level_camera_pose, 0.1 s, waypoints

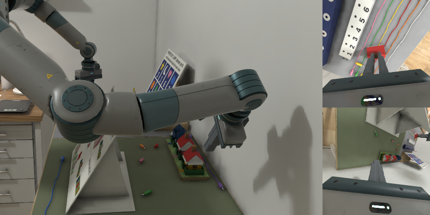R 146 391 951, -15 76 63, -17 -65 74, 0. L -331 560 1862, 0 100 0, -70 0 -71, 13. Base. Camera 1412, 1 29 96, 100 -5 0
R537598488485576563483435574000 L417640715500600500430500429013 B500500500

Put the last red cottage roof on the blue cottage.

R537598487485576564483435574000 L417635716500600500430500428010
